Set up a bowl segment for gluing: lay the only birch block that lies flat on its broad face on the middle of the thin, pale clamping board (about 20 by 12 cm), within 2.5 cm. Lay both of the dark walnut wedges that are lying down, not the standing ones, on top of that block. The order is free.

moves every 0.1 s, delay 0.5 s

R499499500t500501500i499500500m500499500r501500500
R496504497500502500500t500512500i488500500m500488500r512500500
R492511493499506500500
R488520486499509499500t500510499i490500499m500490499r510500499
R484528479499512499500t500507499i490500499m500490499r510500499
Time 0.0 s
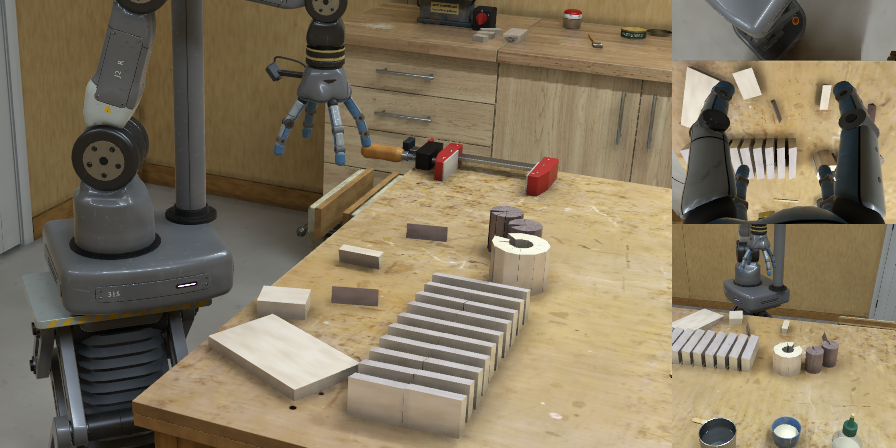C522 R500637668500600500593500537126t500427623i572500623m500572623r428500623e432575670

R481532476498513499500t500506500i496500500m500496500r504500500
R481535475498514500500t500505500i495500500m500495500r505500500
R483538477498514500500t500498501i493500500m500493500r507500500
R485541481498513500500t500510501i475500498m500475498r525500498
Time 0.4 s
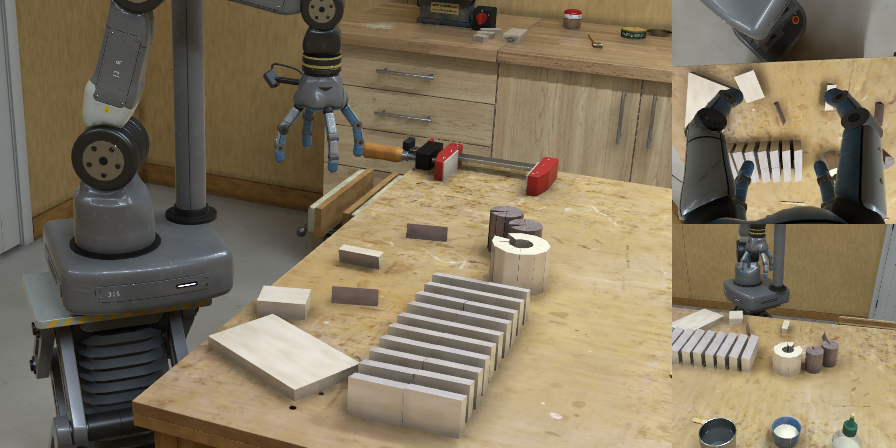C522 R499640666500600500594500533112t500437624i563500624m500563624r437500624e431575669

R488541486498513500500t500502500i499500500m500499500r501500500
R492539491498513500500t500509499i493500500m500493500r507500500
R495533495499511499500t500497499i511500500m500511500r489500500
R497525498499507499500i508500500m500508500r492500500
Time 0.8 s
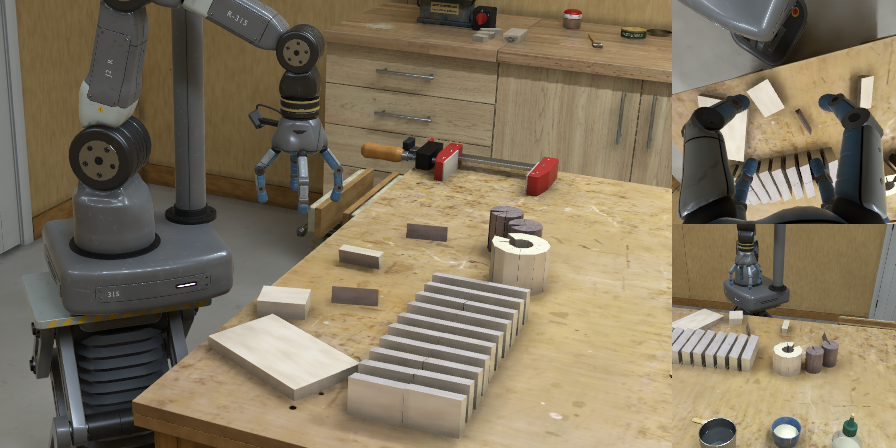C522 R491654656500600498599500514097t500445623i555500623m500555623r445500623e427574668

R497515500499503500500t500496500
R498505501
hold
hold
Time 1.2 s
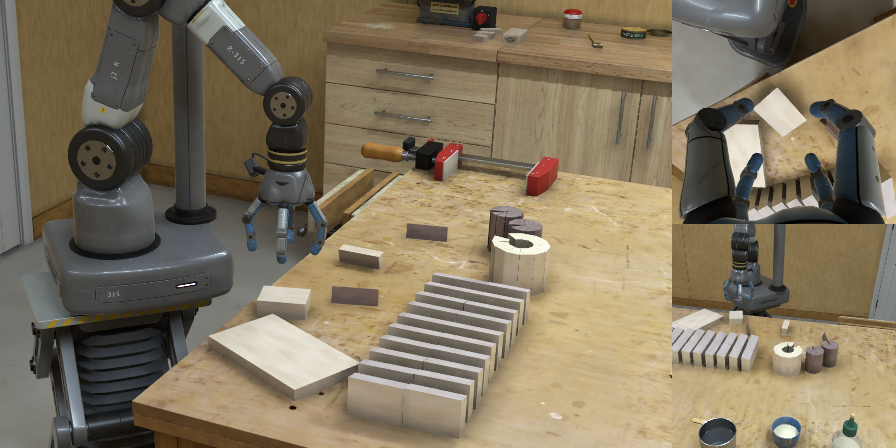C522 R486675649499600495600500491080t500451623i544500623m500544623r456500623e433575666

hold
hold
hold
R498498500
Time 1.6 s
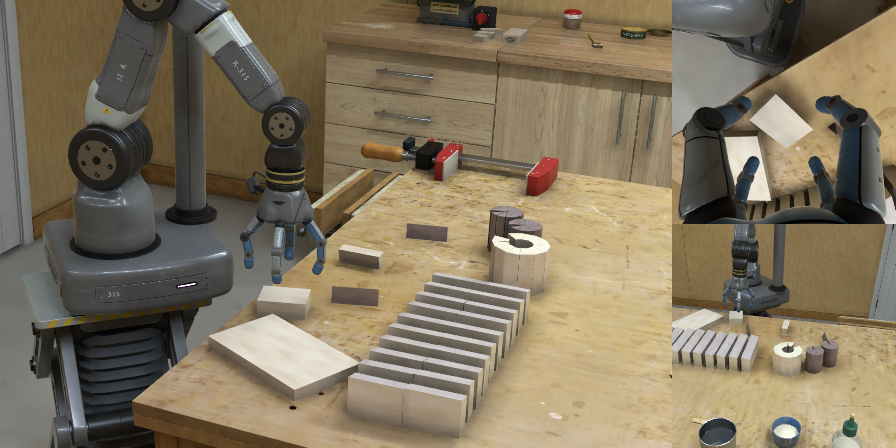C522 R486680649499600494599500487092t500447623i552500623m500552623r448500623e438577665

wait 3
R501508500
R503518501
R502524501500501500500
R500526500
R499521499
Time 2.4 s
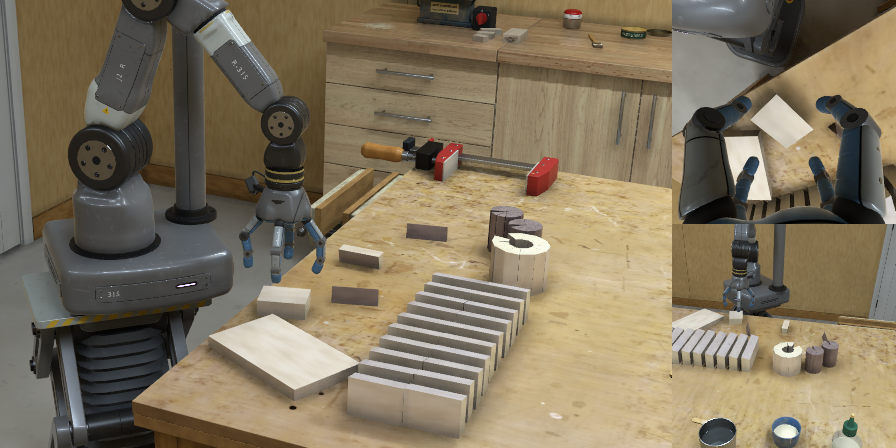C522 R486680649499600494599500487092t500447623i552500623m500552623r448500623e437577665

R498514499
R498507500
hold
hold
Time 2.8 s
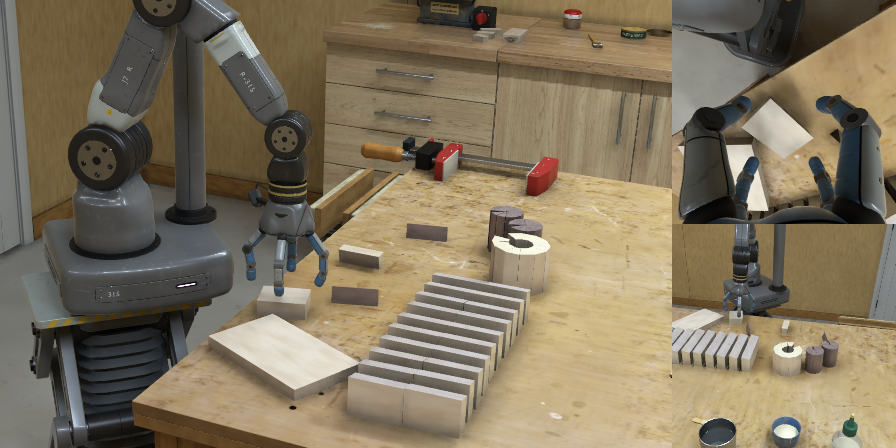C522 R487687649499600494599500487092t500447623i552500623m500552623r448500623e443579664

hold
Rt500514500i489500500m500489500r511500500
hold
Ri489500500m500489500r511500500
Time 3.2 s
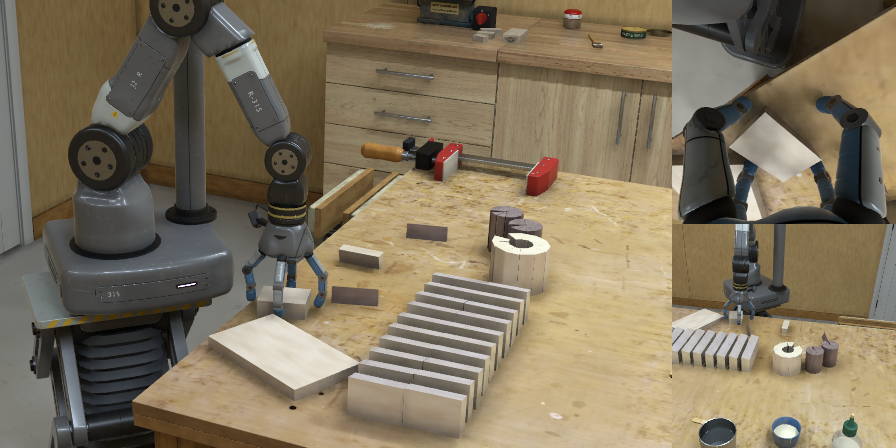C522 R487695649499600494599500486092t500447623i552500623m500552623r448500623e448582662

Rt500506500i488500500m500488500r499500500
Rt500498500i488500500m500501500
Ri488500500
R499493500i487500499m500501499
R499481499t500508499i494500498m500490499r509500499
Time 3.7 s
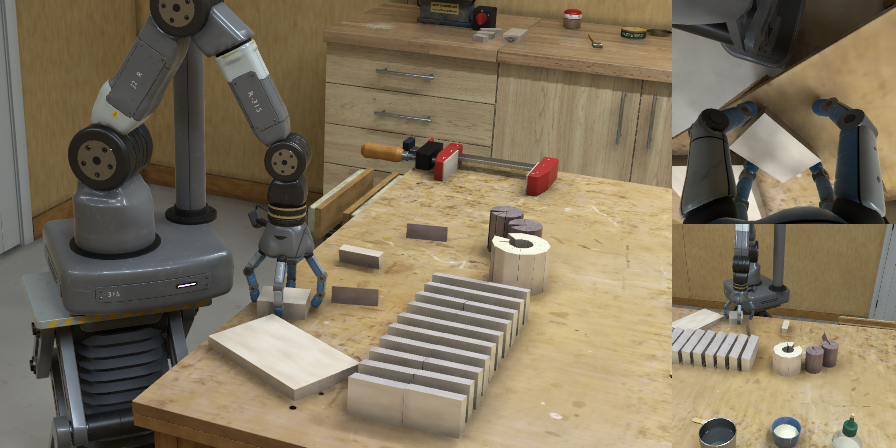C522 R487694649499600494599500486075t500457623i546500623m500546623r454500623e448582662

R499470493500502500500t500515497i488500495m500480496r519500497
R499461482500506500500t500520495i484500492m500473493r526500494
R501465468500512500500
R503479455500518500500t500521495i488500495m500471492r513500496
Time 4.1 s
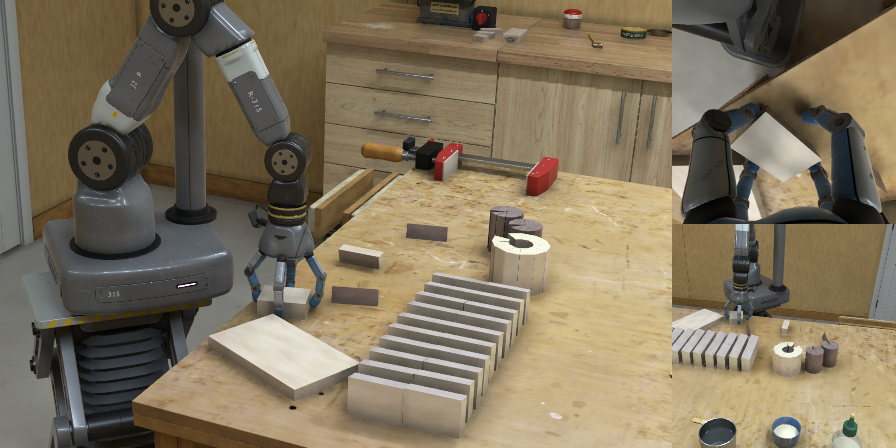C522 R487694649499600494599500486075t500457624i533500624m500545624r454500623e448582662

R504491447500522500500i490500496r505500499
R504498444499524500500
R501502445499525500500
R499505450499524500500
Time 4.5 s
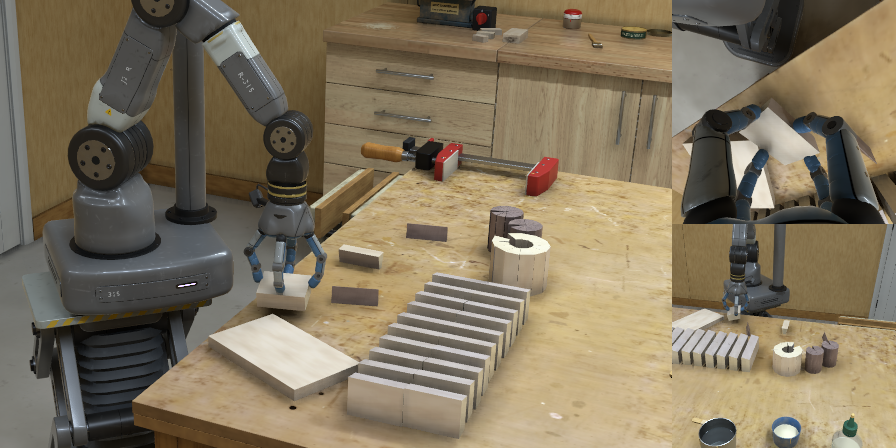C522 R487682645499600494598500482070t500459623i521500620m500543623r470500621e440578663

R498510461499521500500
R499517476499516500500
R499515489499510500500
R499507497i490501497m499472493
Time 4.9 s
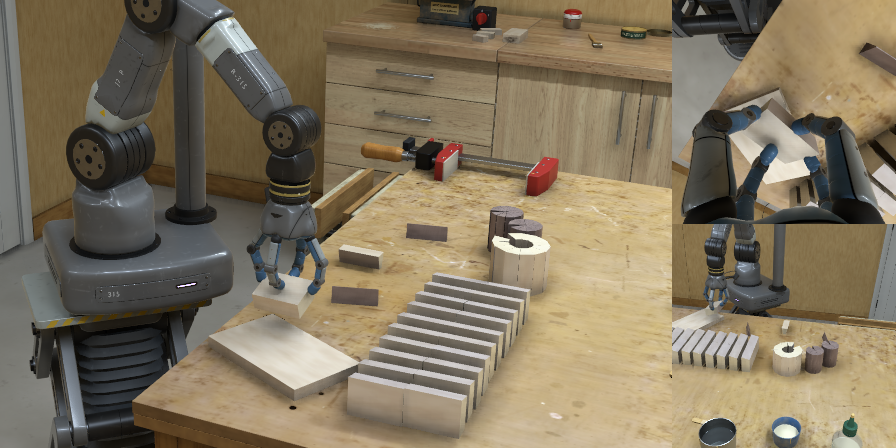C522 R488677623497600496588500452070t500460623i520500619m500543623r481500618e442580655

Ri490501497m499472493
Ri490501497m499471493
Ri490501496m499471493
R500499501498500502500i490501496m498471493
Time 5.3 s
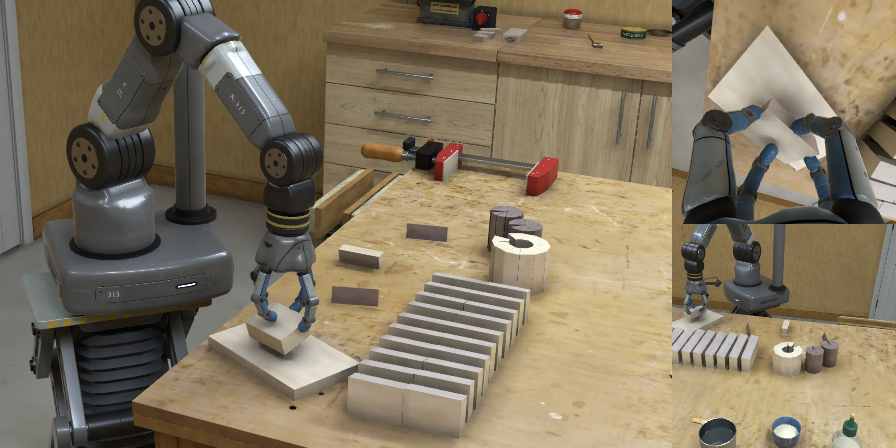C522 R488681607496600497570501429070t500460623i520500619m500543623r481500618e447586644

R501501502494501505500i490501496m498471493
R502502504492500508500i490501496m498471493
R502503504491500509500i490501496m498471493
R502503503492500509500i490501495m498471492
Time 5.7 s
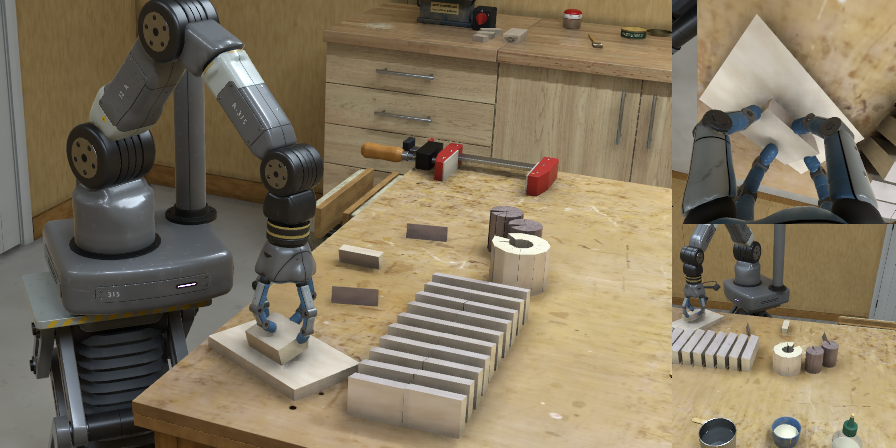C522 R488684605495600496566500425070t500460623i520500620m500543623r481500618e448587643

R501503503493500508500i490502495m498471492
R501502503494500506500i490502496m498471492
R500500503496500504500i490502496m497471492
R499500502498500502500i490502496m497471492
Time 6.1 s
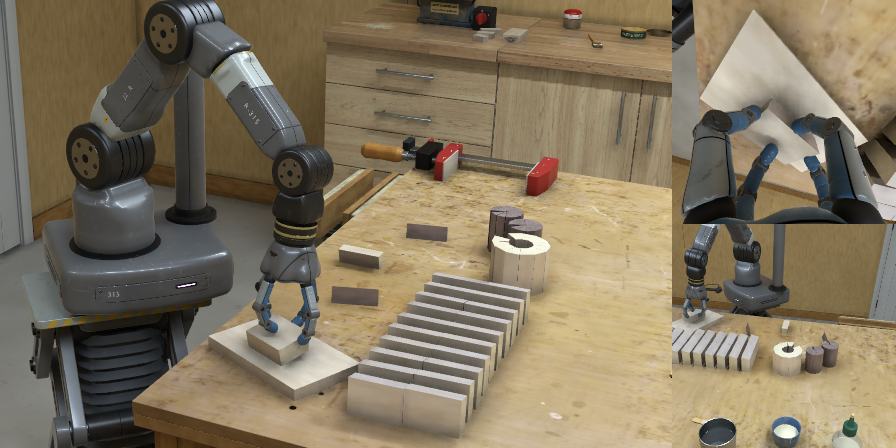C522 R488685606488599489566500425070t500460623i520500620m500543623r481500618e451588645

Ri490502496m497471492
Ri491502496m497471492
Ri491502496m497471492
Ri491502496m497471492
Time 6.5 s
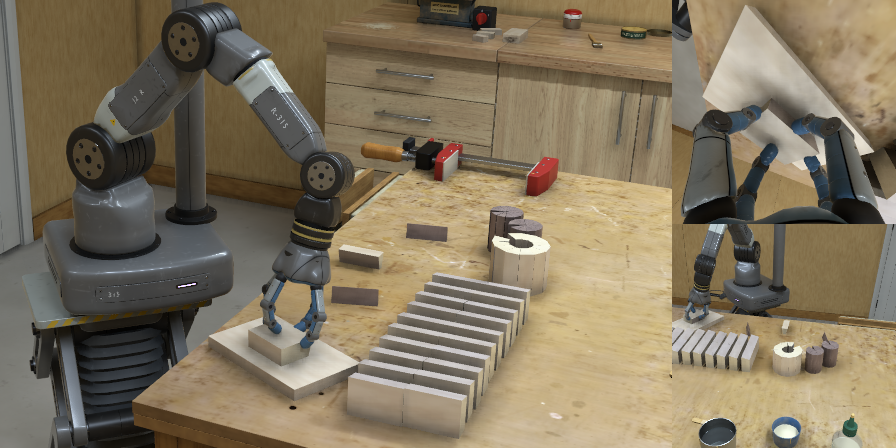C522 R489687606476595479566500425070t500460623i520500620m500543623r481500618e456591646

Rt500485499i504500499m500509500r491500503
Rt500484500
Rt500484499i504500499m500510500r491500503
Ri505500500m500509499r491500502
Rt500502500i509500503m500503500r493500502
Rt500506501i507500502m500499500r494500502
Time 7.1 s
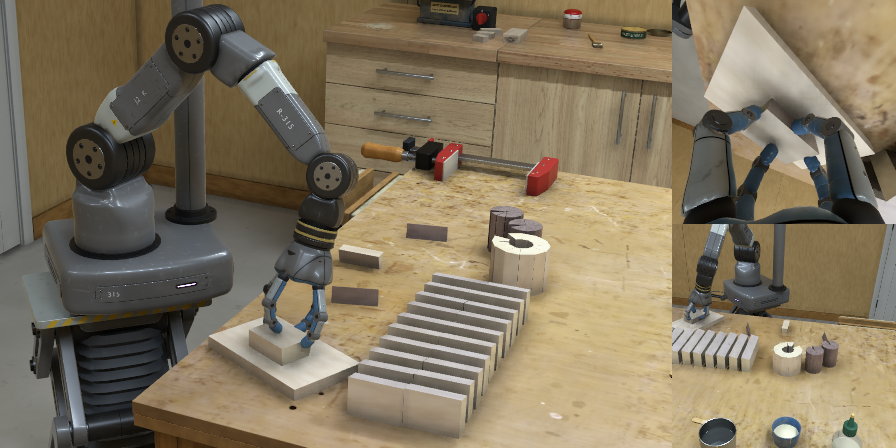C522 R489687607474594477566500425070t500460623i520500620m500543623r481500618e457592647

Rt500506501i505500502
Ri503500502
Rt500502500
hold
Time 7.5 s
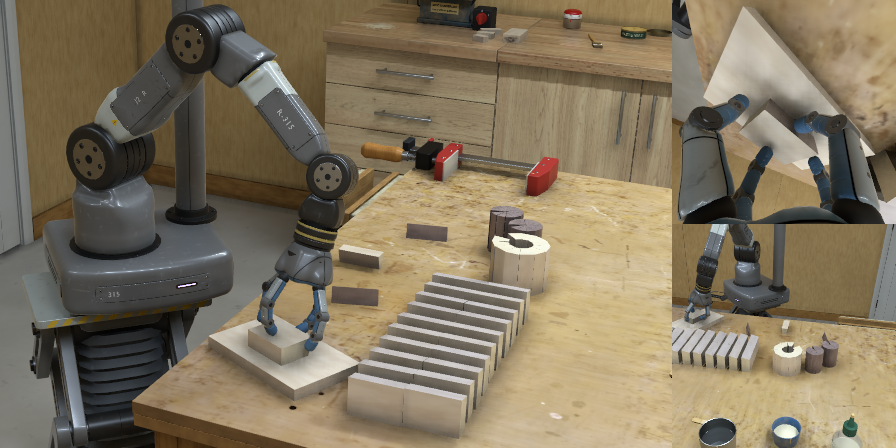C522 R489687607474594477566500425094t500444623i524500619m500551623r473500621e457592647

Ri501500501
hold
hold
R499488501t500498500i519500500r482500500
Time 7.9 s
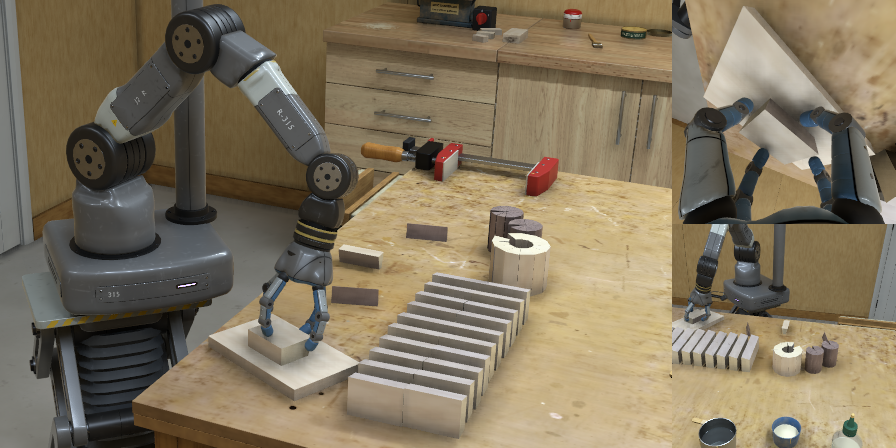C522 R489687607474594477566500425088t500450623i533500623m500552623r466500623e457592647

R500476503
R503467513501502500500t500498500
R508465524501505499500
R516476536503512496500
R521489545505519493500
R522496547505523492500
R522498547505524491500
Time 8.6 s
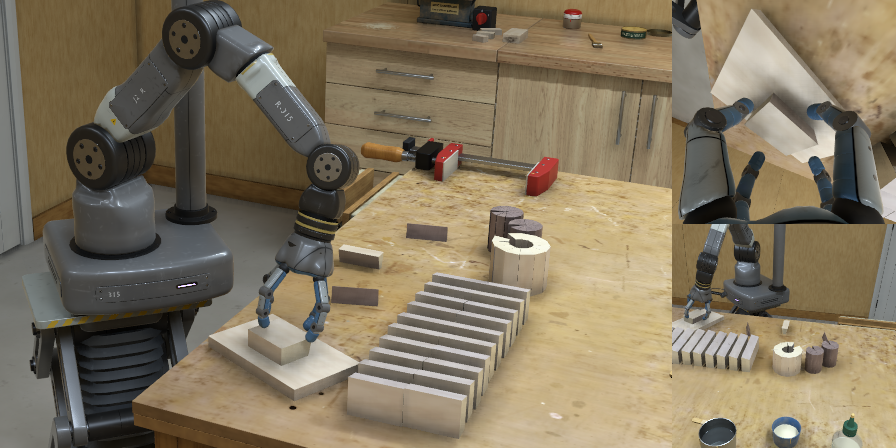C522 R490682607474594477566500425089t500449623i545500624m500552623r454500624e455590648

R522500548505524490500
R522501548504524490500
R520506544502524489500
R517512539501524489500
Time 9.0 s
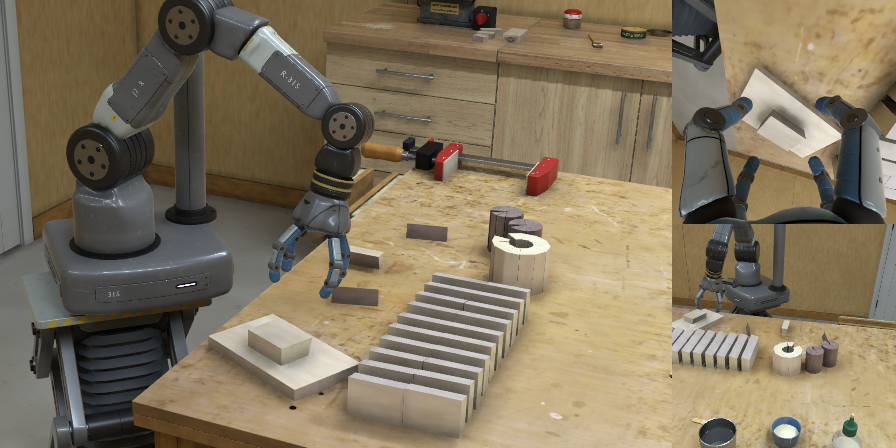C522 R497672622477596485552499414090t500448623i552500623m500552623r448500623e454586654

R511516526501518492500
R505518513501512495500
R501512505501506497500
hold
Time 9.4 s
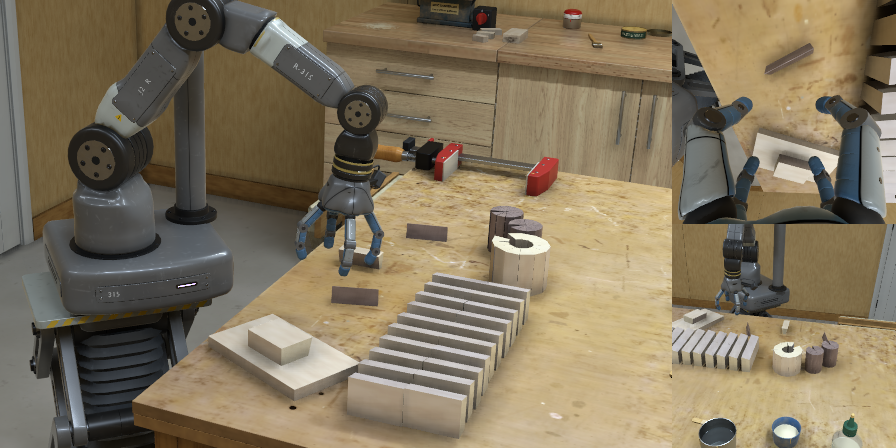C522 R508672643488599497518500402090t500448623i552500623m500552623r448500623e455586660

R498499500
hold
R499501500
R500509500
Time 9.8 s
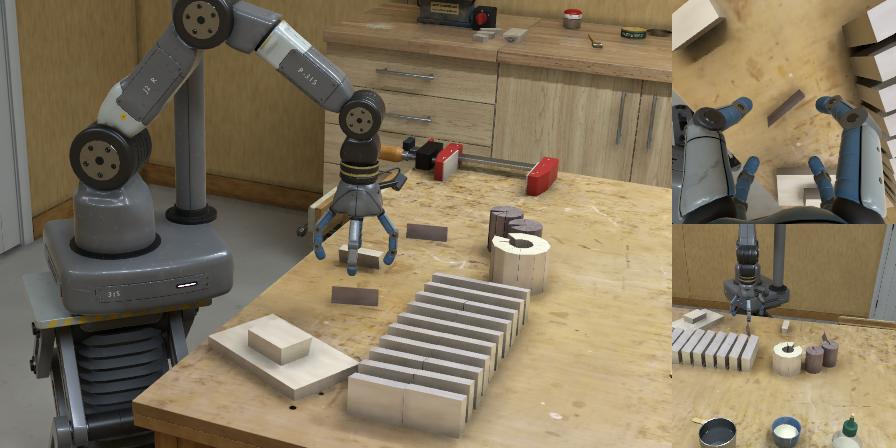C522 R514678655498600500492500400090t500448623i552500623m500552623r448500623e456586664

R500518500
R499524500
R498526500
R498521500
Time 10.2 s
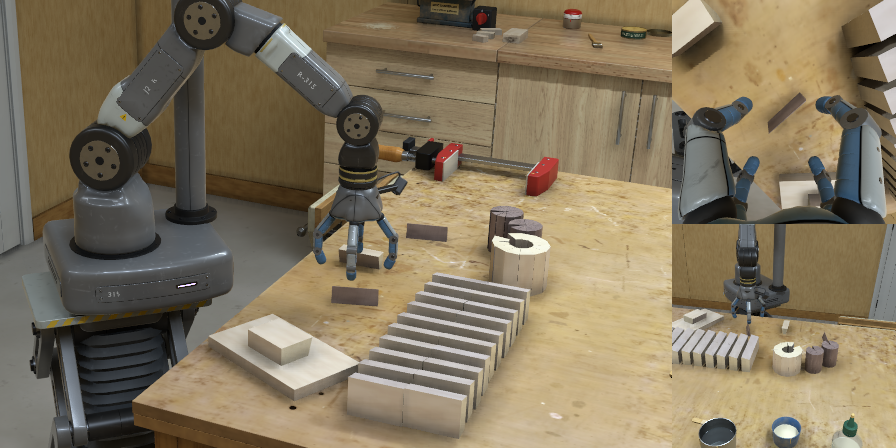C522 R514680655500600500489500401090t500448623i552500623m500552623r448500623e456586664

R499514500
R499507500
hold
hold
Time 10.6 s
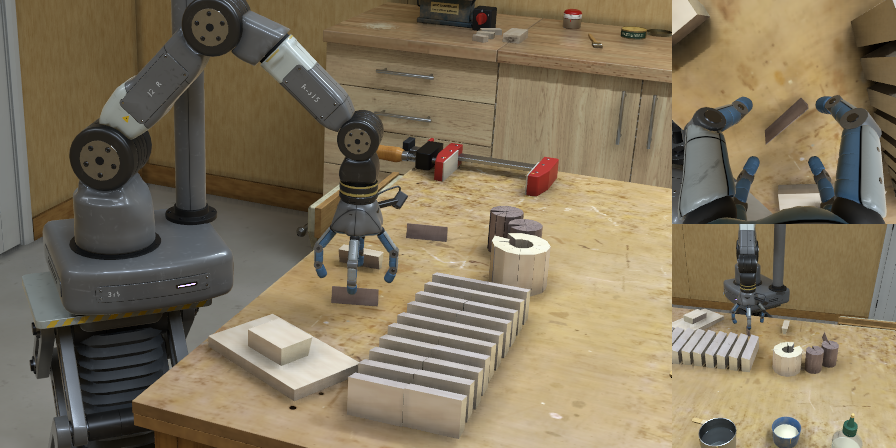C522 R514687655500600500489500401090t500448623i552500623m500552623r448500623e460589663

hold
Ri490500500r510500500
hold
Ri490500500r510500500
